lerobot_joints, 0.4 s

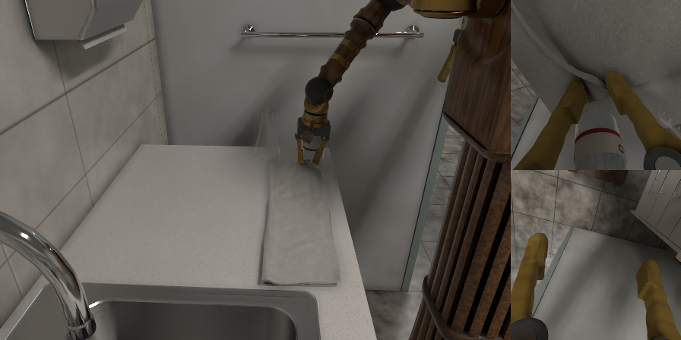R joints 117 2 58 107 110 55 -89, 363 26 257, -1 0 -100, 0 100 0, 100. L joints 90 -2 -36 112 -52 42 49, 301 432 32, 9 7 -99, 0 100 7, 24. Torso joints 643. Camera -712 521 538, 88 6 -47, 6 -100 -1
{"right_j1.pos": 116.8, "right_j2.pos": 1.9, "right_j3.pos": 58.2, "right_j4.pos": 107.0, "right_j5.pos": 110.4, "right_j6.pos": 55.4, "right_j7.pos": -88.9, "right_grip.pos": 100, "left_j1.pos": 89.7, "left_j2.pos": -1.8, "left_j3.pos": -36.2, "left_j4.pos": 111.9, "left_j5.pos": -51.9, "left_j6.pos": 42.3, "left_j7.pos": 49.0, "left_grip.pos": 24, "t1.pos": 643.2}

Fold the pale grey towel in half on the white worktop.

{"right_j1.pos": 116.8, "right_j2.pos": 1.9, "right_j3.pos": 58.2, "right_j4.pos": 107.0, "right_j5.pos": 110.3, "right_j6.pos": 55.4, "right_j7.pos": -88.9, "right_grip.pos": 100, "left_j1.pos": 89.9, "left_j2.pos": -2.5, "left_j3.pos": -35.9, "left_j4.pos": 112.5, "left_j5.pos": -51.4, "left_j6.pos": 42.3, "left_j7.pos": 48.9, "left_grip.pos": 24, "t1.pos": 643.2}
